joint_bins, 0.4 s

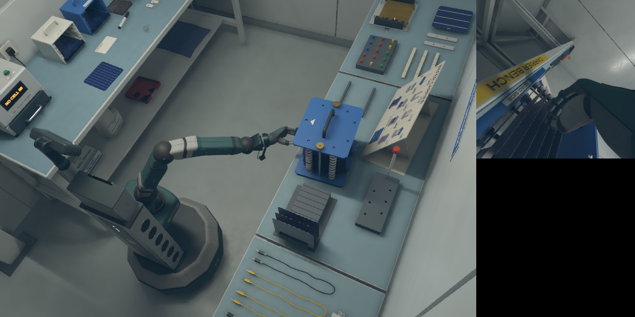R joints 54 27 86 -23 -90, 484 -632 89, -1 -100 0, 100 -1 0, 9, tips 15 34 124, 24 59 126, 7 59 125. Torso joints 237. Base. Camera -408 -1007 1564, 41 34 -85, 42 -89 -16

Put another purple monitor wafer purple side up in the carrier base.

128 128 128 128 128 25 128 128 128 128 128 128 128 128 128 128 28 128 128
